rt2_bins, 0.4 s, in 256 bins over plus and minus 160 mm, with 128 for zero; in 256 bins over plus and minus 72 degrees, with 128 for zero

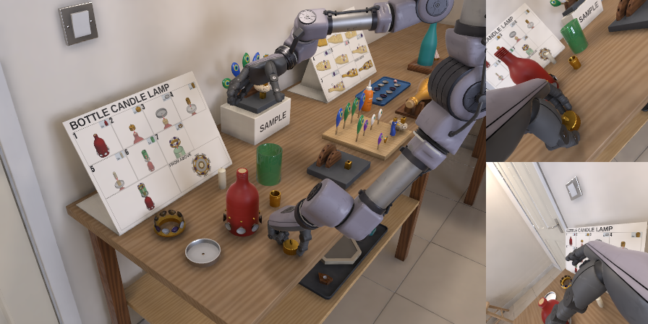R 339 -101 288, 22 84 -50, 97 -25 0, 96, tips 15 -12 123, 26 105 124, 5 106 125, -16 106 122, -40 102 103. L 278 140 18, 0 0 -100, -54 84 0, 41, tips 15 -19 124, 23 -74 126, 5 -75 125, -11 -40 66, -27 -38 60. Base. Camera 456 899 742, -7 -84 -54, -100 9 -1

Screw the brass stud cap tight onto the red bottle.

0 128 128 128 128 128 128 0 128 128 128 128 128 128 128 128 128 128 128 128 128 128 128 128 128 127 128 128 128 212 129 124 128 128 133 128 128 132 128 128 128 127 128 128 127 128 128 128
